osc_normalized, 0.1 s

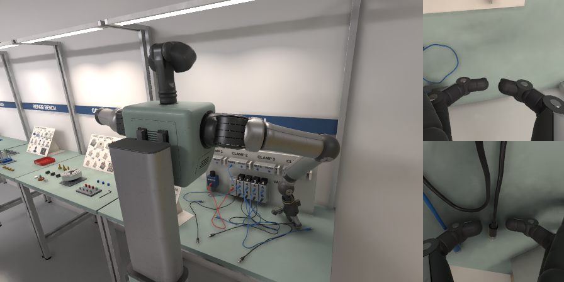R 475 -387 2, 21 -16 -97, 72 69 4, 28, tips 0 -23 129, 23 100 131, 0 23 131, -23 102 130. L 459 432 202, 7 -2 -100, 33 94 0, 11, tips 0 15 129, 23 -103 129, 0 -14 130, -23 -103 129. Base. Camera -587 -534 793, 83 47 -31, 48 -87 -5

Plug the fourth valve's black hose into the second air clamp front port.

[-0.002, 0.000, -0.003, 0.000, 0.000, 0.000, 0.69, 0.000, 0.038, -0.021, 0.000, -0.010, 0.009, 0.000, -0.040, -0.019, 0.000, -0.010, 0.008, 0.000, 0.002, -0.001, 0.000, 0.000, 0.000, 0.81, 0.000, 0.000, 0.000, 0.000, 0.000, 0.000, 0.000, 0.000, 0.000, 0.000, 0.000, 0.000, 0.000, 0.000, 0.000]
